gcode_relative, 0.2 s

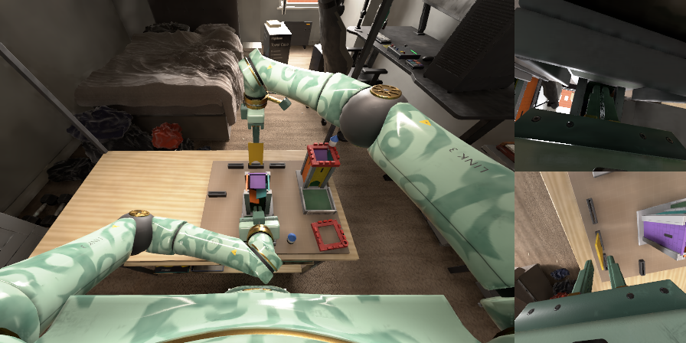R 586 3 189, 0 0 -100, -100 1 0, 26. L 377 -2 43, 83 4 -56, -5 100 0, 4. Base. Head 0 53. Camera 132 0 586, 60 0 -80, 0 -100 0

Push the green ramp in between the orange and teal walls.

T2 G91 G1 X0.3 Y-2.6 Z0.4 A0.0 B0.0 C0.0 S6.9
